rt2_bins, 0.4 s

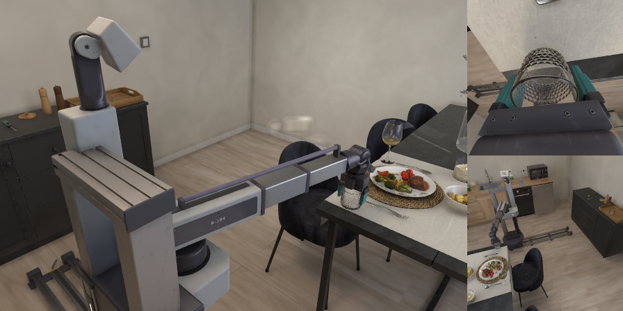R 775 -160 17, 0 0 -100, 0 -100 0, 81. Base. Camera -403 -638 786, 65 62 -44, 69 -72 0

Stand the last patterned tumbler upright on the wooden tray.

0 128 128 160 128 128 128 61 128 128 128
